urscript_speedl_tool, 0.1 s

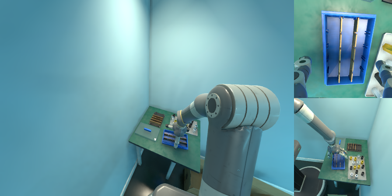R 241 744 441, 3 99 11, 27 -11 96, 140, tips 0 -81 180, 30 107 170, 0 83 181, -30 107 170. Base. Camera 1637, 0 62 79, 100 0 0

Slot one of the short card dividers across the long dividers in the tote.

speedl(in_tool([0.000, 0.000, 0.000, 0.00, 0.00, 0.00]), a=5)
rq_move(0)
set_thumb([0.000, -0.028, -0.013])
set_index([0.000, 0.064, -0.052])
set_middle([0.000, 0.000, 0.000])
set_ring([0.000, 0.062, -0.050])
set_base([0.000, 0.000, 0.00])
